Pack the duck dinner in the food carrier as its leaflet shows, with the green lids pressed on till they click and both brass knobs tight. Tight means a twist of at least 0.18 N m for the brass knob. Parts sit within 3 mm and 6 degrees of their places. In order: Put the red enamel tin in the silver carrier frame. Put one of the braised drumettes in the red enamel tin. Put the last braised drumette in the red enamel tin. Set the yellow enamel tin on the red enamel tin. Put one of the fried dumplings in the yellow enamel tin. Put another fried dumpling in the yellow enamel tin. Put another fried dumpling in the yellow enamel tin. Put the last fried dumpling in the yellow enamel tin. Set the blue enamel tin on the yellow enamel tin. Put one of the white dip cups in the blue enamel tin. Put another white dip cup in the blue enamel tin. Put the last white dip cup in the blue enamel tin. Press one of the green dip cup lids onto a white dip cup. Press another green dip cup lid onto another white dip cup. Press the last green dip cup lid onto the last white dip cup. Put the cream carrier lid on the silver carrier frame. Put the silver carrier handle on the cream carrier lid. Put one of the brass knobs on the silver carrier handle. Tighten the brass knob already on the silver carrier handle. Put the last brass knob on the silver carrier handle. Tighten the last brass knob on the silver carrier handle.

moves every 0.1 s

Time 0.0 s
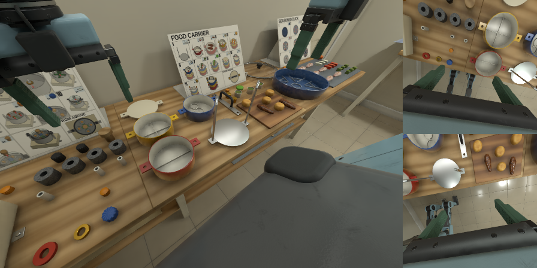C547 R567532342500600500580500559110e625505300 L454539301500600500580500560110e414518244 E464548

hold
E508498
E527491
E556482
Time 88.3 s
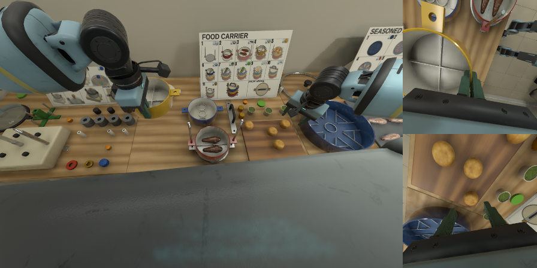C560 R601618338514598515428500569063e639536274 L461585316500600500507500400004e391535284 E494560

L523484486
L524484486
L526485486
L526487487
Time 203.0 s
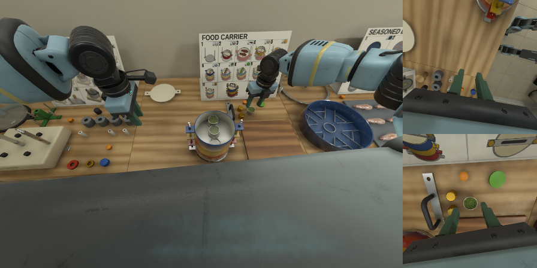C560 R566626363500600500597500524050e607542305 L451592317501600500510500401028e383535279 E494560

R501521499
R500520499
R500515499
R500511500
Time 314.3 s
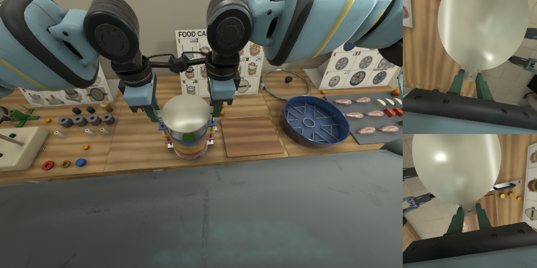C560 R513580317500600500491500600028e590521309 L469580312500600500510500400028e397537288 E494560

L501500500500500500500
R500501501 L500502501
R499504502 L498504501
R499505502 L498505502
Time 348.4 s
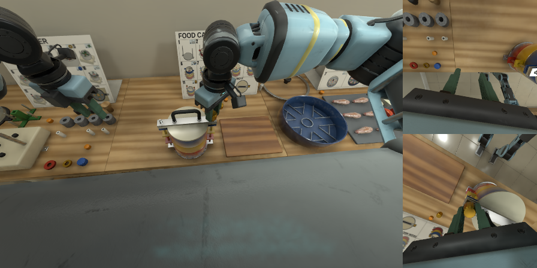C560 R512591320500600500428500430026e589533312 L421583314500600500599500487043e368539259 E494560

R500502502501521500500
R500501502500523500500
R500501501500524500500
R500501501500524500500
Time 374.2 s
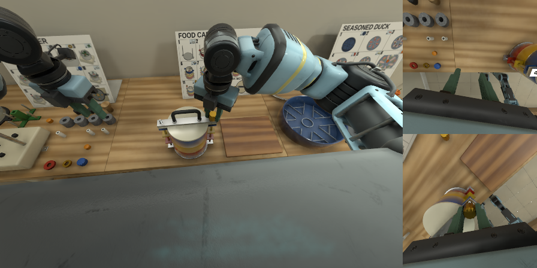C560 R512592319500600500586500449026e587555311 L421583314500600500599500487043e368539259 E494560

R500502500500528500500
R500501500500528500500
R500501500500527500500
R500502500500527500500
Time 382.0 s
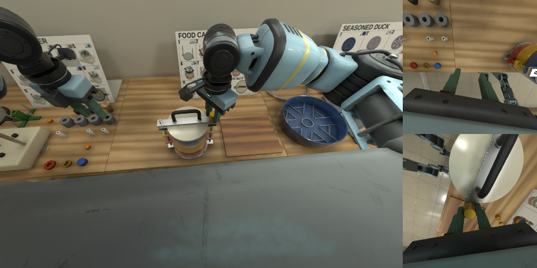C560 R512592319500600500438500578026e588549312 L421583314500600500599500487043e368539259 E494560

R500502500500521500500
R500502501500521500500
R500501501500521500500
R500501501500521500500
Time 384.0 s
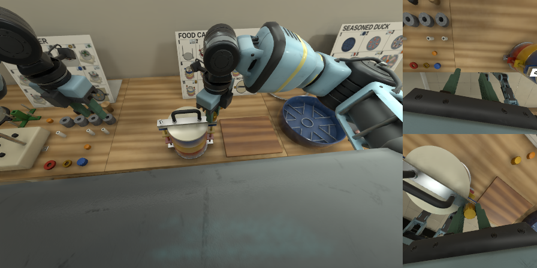C560 R512592320500600500561500579026e587552312 L421583314500600500599500487043e368539259 E494560

R500502501500507500500
R500501501500507500500
R500501501500507500500
R500502501500507500500
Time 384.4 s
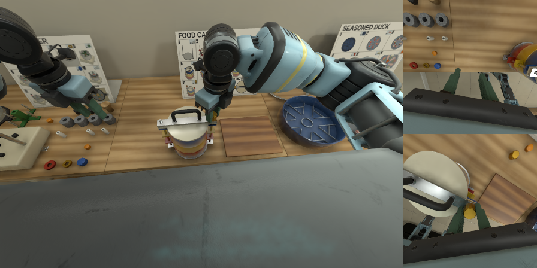C560 R512592320500600500568500573026e587553312 L421583314500600500599500487043e368539259 E494560

R500502501500507500500
R500501501500507500500
R500501501500509500500
R500502501500515500500
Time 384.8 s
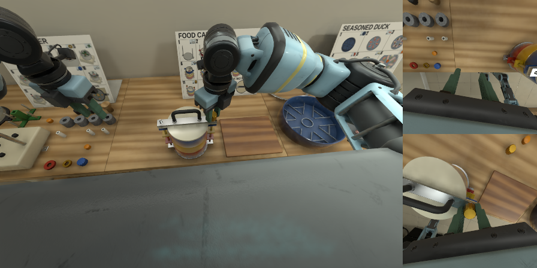C560 R512592320500600500577500563026e587553312 L421583314500600500599500487043e368539259 E494560

R500502501500519500500
R500501501500521500500
R500501500500518500500
R500502500500512500500
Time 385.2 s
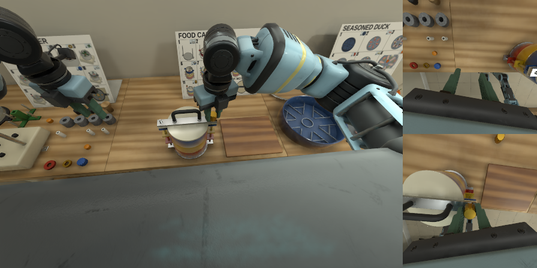C560 R512592320500600500591500542027e587554312 L421583314500600500599500487043e368539259 E494560

R500501500500508500500
R500501500500507500500
R500501500500507500500
R500502500500507500500
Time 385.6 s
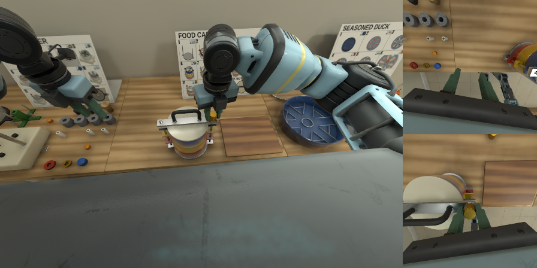C560 R512592320500600500596500529026e587554312 L421583314500600500599500487043e368539259 E494560

R500501500500510500500
R500501500500515500500
R500501500500519500500
R500501500500521500500
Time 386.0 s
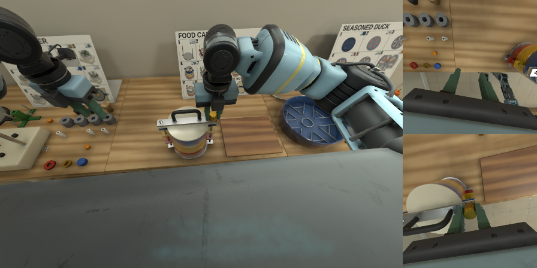C560 R512592320500600500599500512026e587555312 L421583314500600500599500487043e368539259 E494560

R500500500500500500500
hold
hold
hold
hold
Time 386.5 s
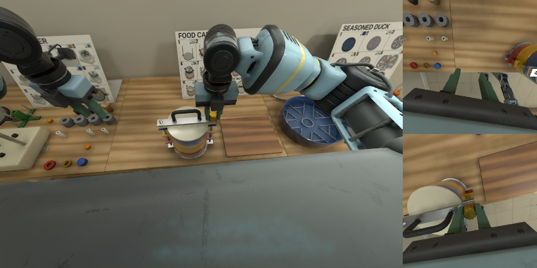C560 R512592320500600500600500508026e587555311 L421583314500600500599500487043e368539259 E494560

hold
R500500500500500500500e501496501
R500500500500501500500e502492501
R500500499500502500500e502491501
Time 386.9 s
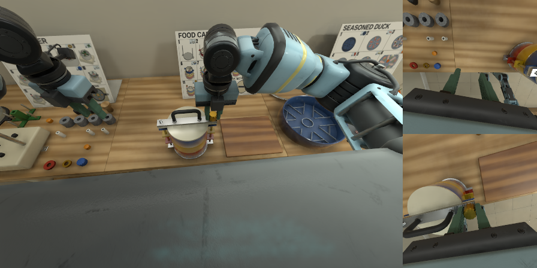C560 R512592320500600500600500507026e587553312 L421583314500600500599500487043e368539259 E494560

R499500499500503500500e501492501
R500500500500503500500
R500500500500502500500
R500500500500502500500
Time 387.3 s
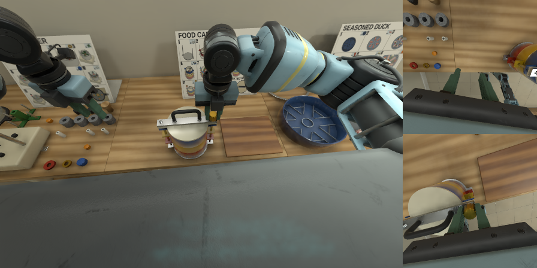C560 R512592319500600500600500504026e588551312 L421583314500600500599500487043e368539259 E494560

hold
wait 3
R500500500500501500500
R500500500500502500500
R500500500500503500500
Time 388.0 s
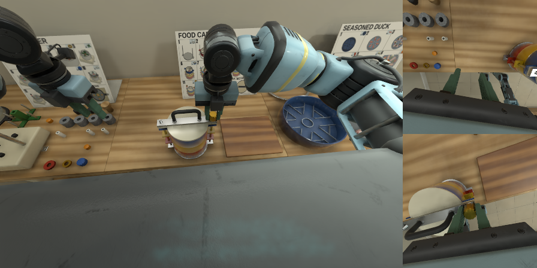C560 R512592319500600500600500502026e588551312 L421583314500600500599500487043e368539259 E494560

R500500500500503500500
R500500500500503500500
R500500500500503500500
R500500501500503500500
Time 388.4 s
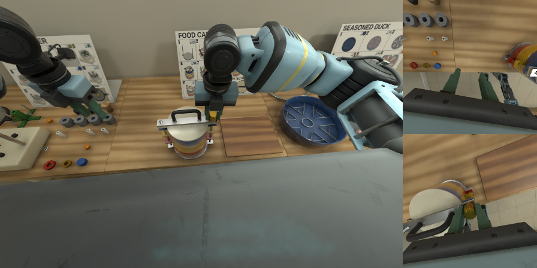C560 R512592319500600500600500499026e588551312 L421583314500600500599500487043e368539259 E494560

R500499501500503500500
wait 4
R500499501500501500500
hold
hold
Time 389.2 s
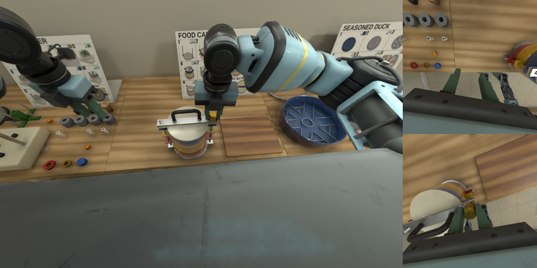C560 R512592320500600500600500497026e588552312 L421583314500600500599500487043e368539259 E494560

R500500501500502500500
R500500501500503500500
R500500501500503500500
R500499500500503500500
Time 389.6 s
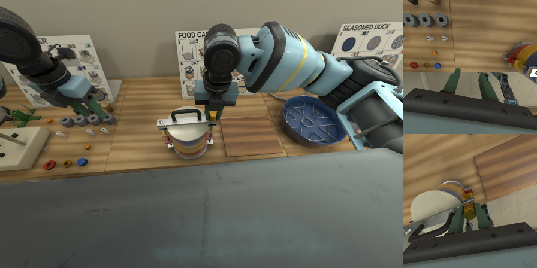C560 R512592320500600500600500494026e588552312 L421583314500600500599500487043e368539259 E494560

R500500500500503500500
R500500500500503500500
R500500500500503500500
R500500500500503500500
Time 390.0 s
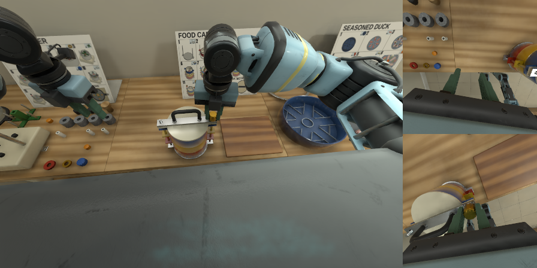C560 R512592320500600500600500491026e588552312 L421583314500600500599500487043e368539259 E494560

hold
hold
hold
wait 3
R500500500500503500500e500495500
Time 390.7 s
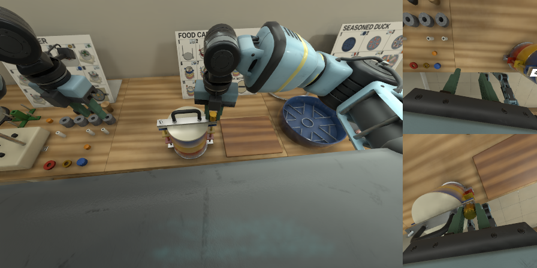C560 R512592320500600500599500489026e588552312 L421583314500600500599500487043e368539259 E494560

R500500500500504500500e501492501
R500500500500505500500e501491501
R500500500500506500500e501493500
R499499500500506500500e500495500
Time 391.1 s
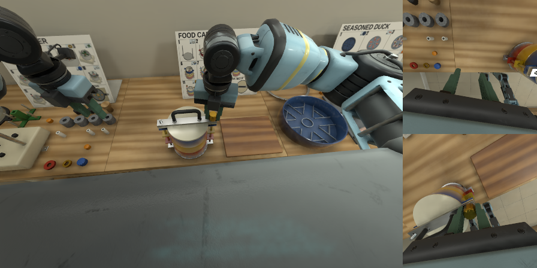C560 R512592320500600500598500483026e588549312 L421583314500600500599500487043e368539259 E494560

R499499500500505500500
R499499500500505500500
R499500500500506500500
R500500500500506500500
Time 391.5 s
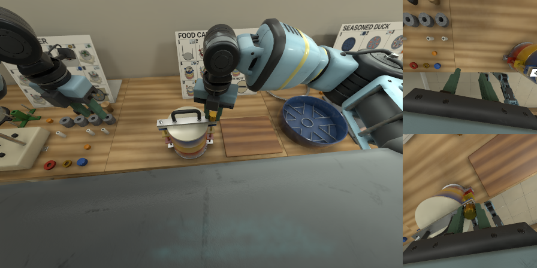C560 R512592320500600500597500477026e588548312 L421583314500600500599500487043e368539259 E494560

R500500500500505500500
hold
hold
hold
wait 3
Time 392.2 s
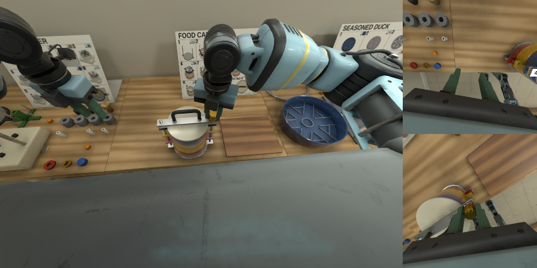C560 R512592320500600500596500473026e588548312 L421583314500600500599500487043e368539259 E494560

R499500500500501500514
R499500500500501500508
R500500500500500500500
hold
hold
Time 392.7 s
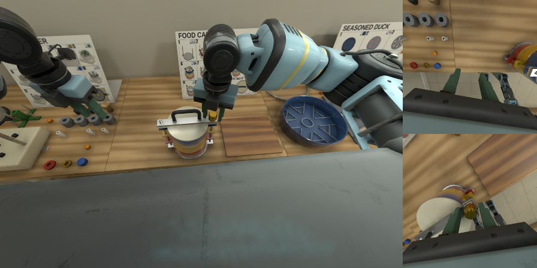C560 R512592320500600500596500472040e588548312 L421583314500600500599500487043e368539259 E494560

hold
hold
hold
R500496500
R501490500
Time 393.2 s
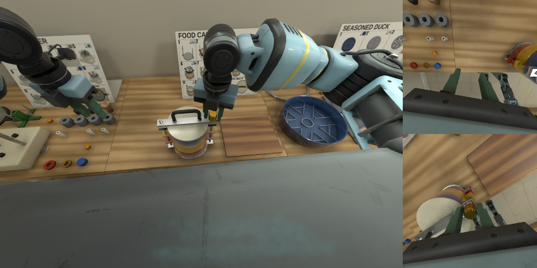C560 R512592320500600500596500472034e588548312 L421583314500600500599500487043e368539259 E494560

R501483501500499500500
R500478502500498500504
R501479506500494500503
R503487511500487500500e502487500
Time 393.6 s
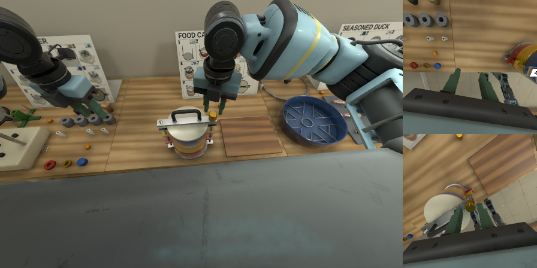C560 R513584321500600500597500476034e588544313 L421583314500600500599500487043e368539259 E494560

R506494514500483500505e504488499
R507496514500481500500e505493499
R507497513500481500500
R507497513500481500500
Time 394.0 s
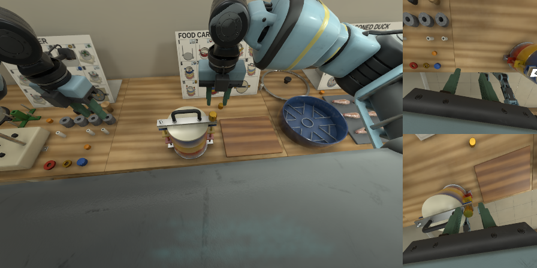C560 R515581327500600500600500503039e590541312 L421583314500600500599500487043e368539259 E494560

R506498515501482500500
R505501515501482500500
R505504516500482500506
R505507517500481500500
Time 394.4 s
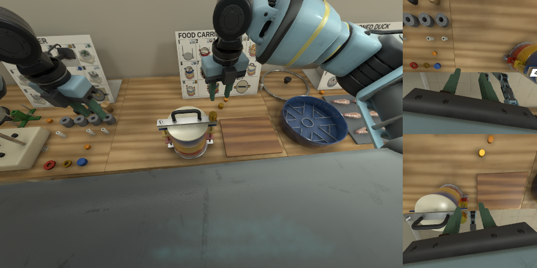C560 R518581333500600500595500530039e590541312 L421583314500600500599500487043e368539259 E494560

R505509518500481500500
R505510517500482500497
R504509517501482500500
R504509517501481500500
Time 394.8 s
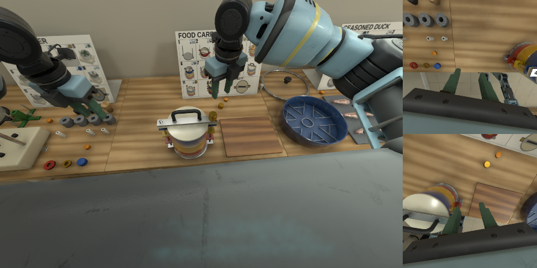C560 R520585341500600500583500556042e590543312 L421583314500600500599500487043e368539259 E494560

R504509517500481500500
R505509518500481500500e497499501
R504509518500482500500
R504508517501482500500
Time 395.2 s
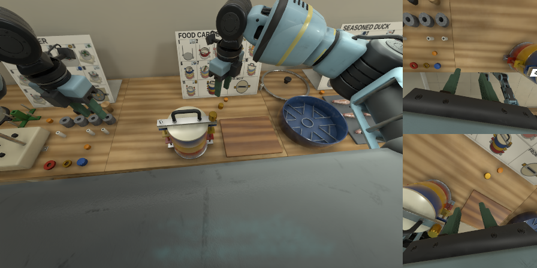C560 R521589349500600500564500577042e589543312 L421583314500600500599500487043e368539259 E494560

R504510516501481500504
R506510516500481500500
R507510516500482500500
R506509517501482500497
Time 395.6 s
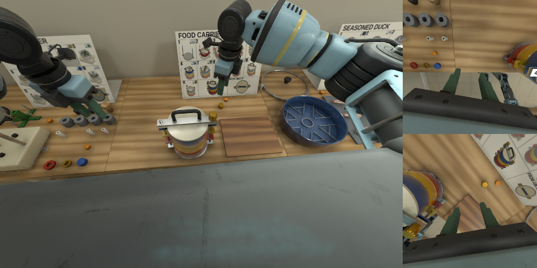C560 R524594355500600500541500591046e588545312 L421583314500600500599500487043e368539259 E494560

R505509517501481500500
R504508518500481500500
R505508518500482500500
R506507517500482500500
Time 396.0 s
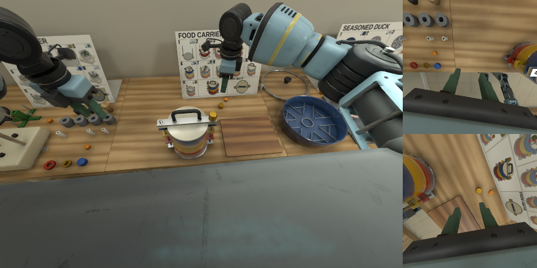C560 R526597363499600500514500599043e585546313 L421583314500600500599500487043e368539259 E494560

R506510514501481500500
R504515510501481500500
R502520507500482499500e495505500
R500523506500482500500e494506500
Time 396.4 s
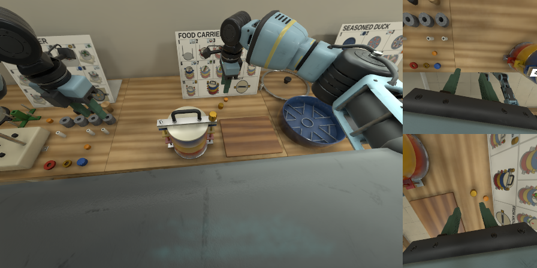C560 R528604368500600500486500599043e582548313 L421583314500600500599500487043e368539259 E494560

R500523505500482500500
R502524504500481500500
R503525504501481500500
R503524504501482500500
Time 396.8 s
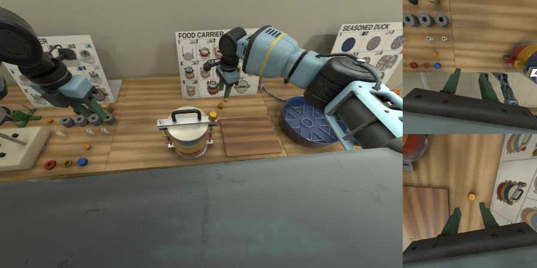C560 R528614370500600500459500591043e580553313 L421584314500600500599500487043e368539259 E494560

R502526503500486500500
R501530501500492500500
R500530500500496500500
R500523500
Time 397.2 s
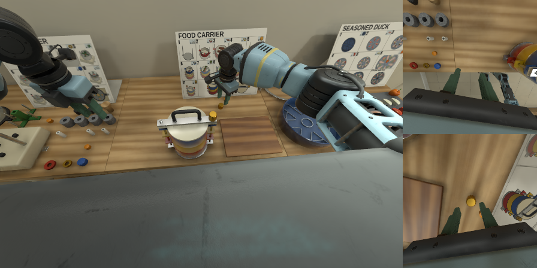C560 R529625371500600500446500584043e578559312 L421584314500600500599500487043e368539259 E494560

R499513500
R499506500
hold
hold
hold
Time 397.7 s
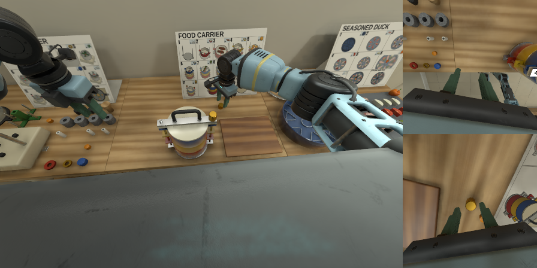C560 R529630371500600500446500584043e576561312 L421584314500600500599500487043e368539259 E494560

R500502500500500500503
R499505501500500500497
R498508502
R498509502500500500497
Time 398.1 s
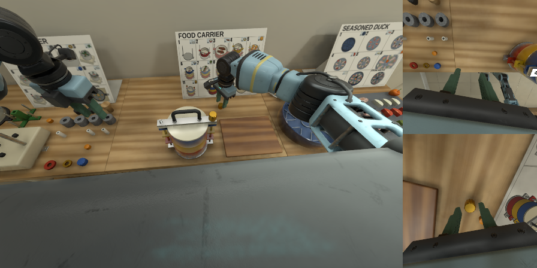C560 R528632371500600500446500584038e575562312 L421584314500600500599500487043e368539259 E494560

R498509501
R499509500
R499508500
R500507500500501500497
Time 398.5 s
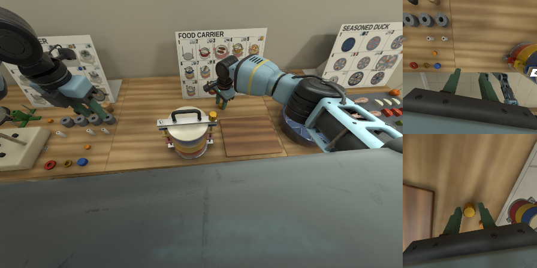C560 R527636371500600500446500584035e573564312 L421584314500600500599500487043e368539259 E494560

R500505500
R501503500
hold
hold
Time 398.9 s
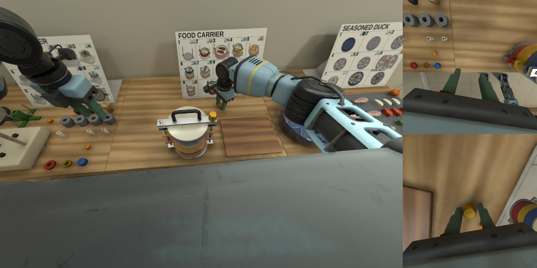C560 R528637371500600500446500584035e573565311 L421584314500600500599500487043e368539259 E494560

R500500500500500500465
hold
hold
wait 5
R500494500
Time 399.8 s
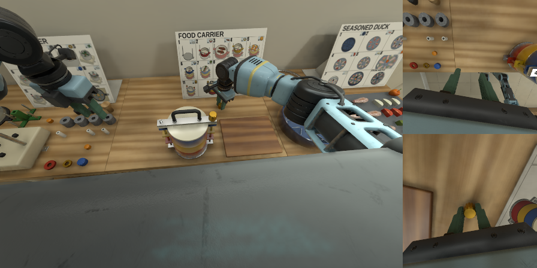C560 R528637371500600500446500584026e573565311 L421584314500600500599500487043e368539259 E494560

R501486500e507490503
R500476500501499500500
R497471498500497500500
R491469494500491500500
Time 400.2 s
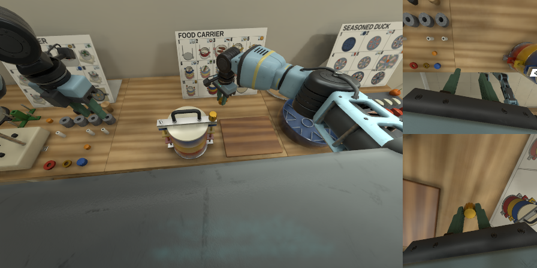C560 R527626371500600500443500582026e576559312 L421583314500600500599500487043e368539259 E494560

R486472491500485500500
R482473489500483500500
R481473489499482500500
R480472488499482500500
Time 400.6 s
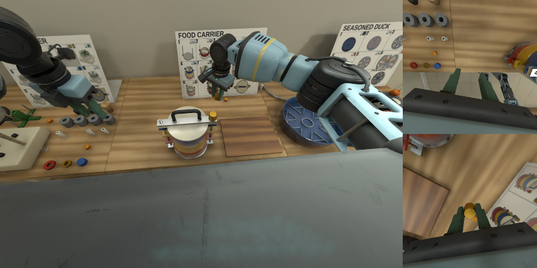C560 R520614366500600500424500565026e576554314 L421583314500600500599500487043e368539259 E494560

R479472488500482500500
R481472489500482500500e493483503
R483473489500482500500
R482473489500482500500
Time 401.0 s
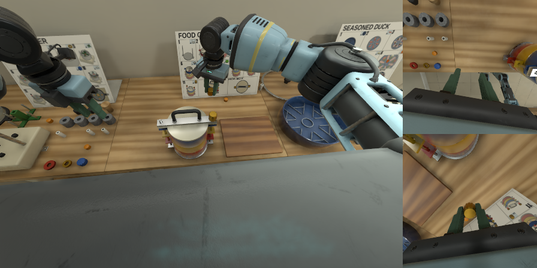C560 R511602361500600500409499542026e574548315 L421583314500600500599500487043e368539259 E494560

R482475488500482500500
R483473489500482500500
R484472489499482500500
R482473488500482500500
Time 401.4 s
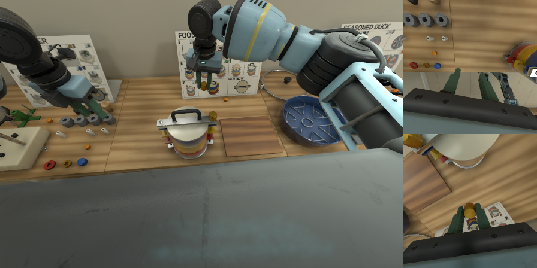C560 R504591356500600500401500516026e570542315 L421583314500600500599500487043e368539259 E494560

R481478487500482500500
R480485485500482500500
R479491483500482500500
R479495481500482500500e488494500
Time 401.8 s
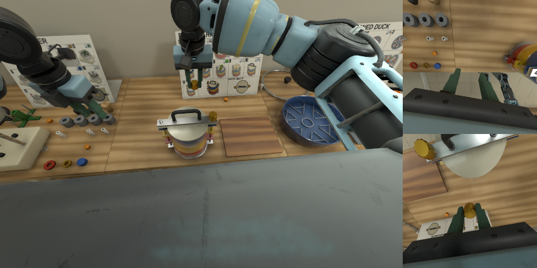C560 R495585349500600500401500489026e565539315 L421583314500600500599500487043e368539259 E494560

R479496481500482500500
R479496481499482500500
R478496481499482500500
R478495482500482500500
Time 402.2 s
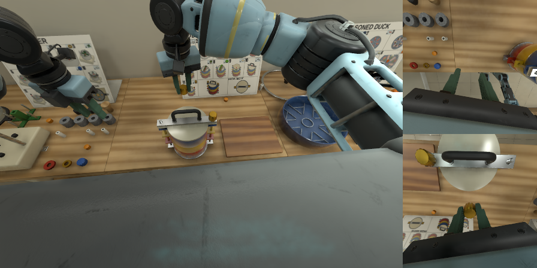C560 R486583341500600500407500462026e559537315 L421583314500600500599500487043e368539259 E494560

R478496483500482500500
R478495483500482500500
R478495482500483500500
R479496480500483501500
